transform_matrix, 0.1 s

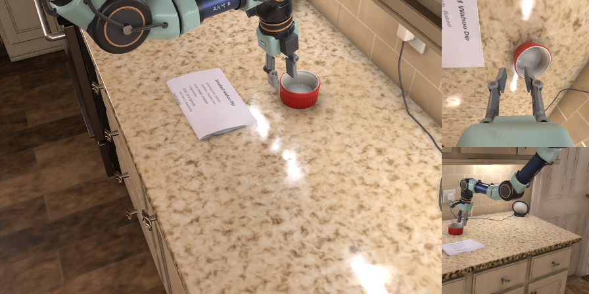R 547 97 85, 17 3 -99, 97 17 17, 36. Base. Camera 108 -690 771, 24 66 -71, 92 -38 -4
matrix: -0.177 0.970 0.166 0.547 0.984 0.174 0.033 0.097 0.003 0.170 -0.986 0.085; gripper: 0.036
base: 0.000 0.000 0.000

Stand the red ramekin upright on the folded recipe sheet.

matrix: -0.176 0.970 0.169 0.549 0.984 0.173 0.032 0.096 0.002 0.172 -0.985 0.075
